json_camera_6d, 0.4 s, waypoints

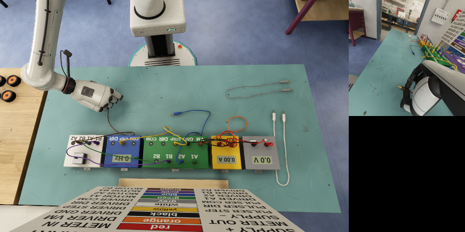R -284 -95 839, 15 5 99, 93 34 -16, 0, tips 25 53 154, 27 78 157, 9 63 92, -14 60 82, -31 59 74. Base. Camera 774, -5 -32 -95
{"arm": {"position": [-0.284, -0.095, 0.839], "rotation": [0.348, -0.937, -0.004, 0.925, 0.344, -0.159], "gripper": 0.000, "thumb": [0.025, 0.053, 0.154], "index": [0.027, 0.078, 0.157], "middle": [0.009, 0.063, 0.092], "ring": [-0.014, 0.060, 0.082], "little": [-0.031, 0.059, 0.074]}, "base": [0.000, 0.000, 0.000]}

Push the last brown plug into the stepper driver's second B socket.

{"arm": {"position": [-0.284, -0.097, 0.832], "rotation": [0.342, -0.940, 0.006, 0.929, 0.337, -0.153], "gripper": 0.000, "thumb": [0.025, 0.058, 0.152], "index": [0.027, 0.075, 0.155], "middle": [0.009, 0.063, 0.092], "ring": [-0.015, 0.060, 0.082], "little": [-0.030, 0.059, 0.074]}, "base": [0.000, 0.000, 0.000]}
